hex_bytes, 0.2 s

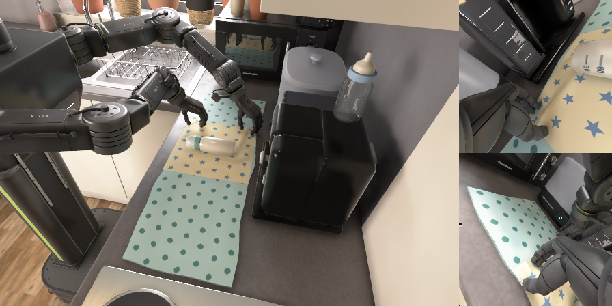R -106 599 788, 0 100 0, 99 0 14, 30, tips 13 18 105, 17 60 105, 3 60 105, -11 60 102, -23 62 92. L 82 599 753, 1 100 0, -85 1 53, 30, tips 12 -18 105, 18 -60 105, 4 -60 105, -10 -60 102, -23 -63 92. Camera 615, 2 69 72, 100 -3 0

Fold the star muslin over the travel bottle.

7FB8557FF800800800BC97FF8258017FF7DA8008027D78008007C78008007C78007FF847808800800800C068017DE80380082880280182E8008008398007FF829800
